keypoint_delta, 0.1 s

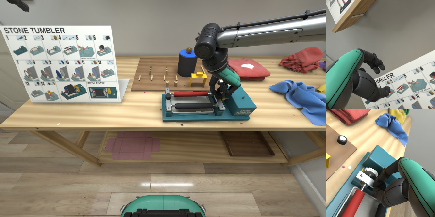R 215 292 328, 1 100 2, 100 -1 6, 8, tips 18 36 122, 23 49 124, 8 68 127, -9 40 59, -21 39 54. L -335 22 374, -9 87 48, 15 49 -86, 38, tips 15 -20 125, 24 -73 125, 6 -73 125, -10 -40 66, -21 -39 59. Base. Head 0 34. Camera 374, 0 76 65, 100 0 0

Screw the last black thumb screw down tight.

R498503497495499484499499507t500499500i499501499m500499499r500500502l500500500 L499500498500497504501501496t500500500i500500500m500500500r500500500l500500500 B500500501
